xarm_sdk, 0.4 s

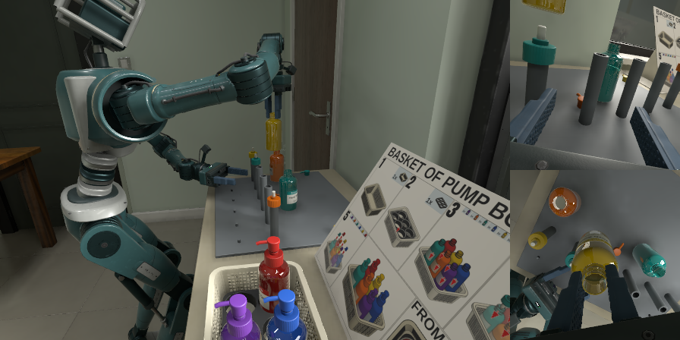R 463 -264 1091, 0 0 -100, 30 -95 0, 23. L 339 -227 895, 51 -86 0, -86 -51 0, 80. Base. Camera -114 -1010 1241, 52 78 -34, 82 -57 -4
right.set_servo_cartesian([463.1, -263.8, 1091.1, -180.0, 0.0, 17.5])
right.set_gripper_position(181)
left.set_servo_cartesian([339.0, -227.3, 895.2, 171.4, -89.9, -50.5])
left.set_gripper_position(616)
base.move(0.0, 0.0, 0.0)

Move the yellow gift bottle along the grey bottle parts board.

right.set_servo_cartesian([444.3, -257.0, 1092.1, -180.0, -0.1, 33.3])
right.set_gripper_position(0)
left.set_servo_cartesian([338.8, -227.2, 895.1, 157.6, -89.9, -36.7])
